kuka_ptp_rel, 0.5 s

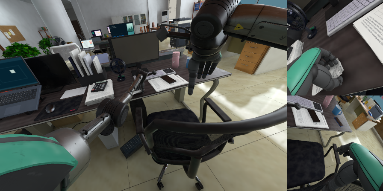R joints 110 12 -74 94 -119 100 -105, 528 70 1023, 0 0 -100, 100 0 0, 96, tips 15 -12 123, 21 106 124, 4 106 125, -13 107 122, -28 104 102. L joints 73 18 -6 35 -13 -67 48, 728 456 765, 2 1 -100, -58 -82 -2, 36, tips 16 -23 124, 21 -74 125, 4 -75 125, -12 -69 121, -28 -71 109. Torso joints 165. Camera 179 47 1221, 65 47 -60, 50 -86 -12

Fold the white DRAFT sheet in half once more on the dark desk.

L: PTP_REL {A1 -0.58, A2 0.01, A3 0.07, A4 1.05, A5 0.06, A6 -0.51, A7 -0.02}
L: GRIP(40.0)
L: SET_thumb({thumb_x 0.2, thumb_y 3.6, thumb_z -0.5})
L: SET_index({index_x 0.0, index_y -1.8, index_z 0.1})
L: SET_ring({ring_x 0.0, ring_y -5.3, ring_z 0.0})
L: SET_little({little_x -0.2, little_y -5.1, little_z 0.0})
